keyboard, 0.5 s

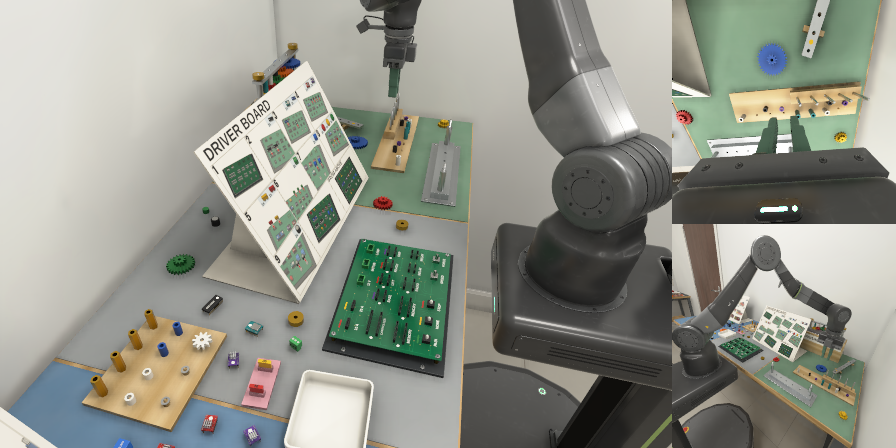R 147 420 1079, 0 100 -1, 26 1 97, 18. Camera 1372, 0 62 79, 100 -1 0

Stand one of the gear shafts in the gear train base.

> d1 f4 w31
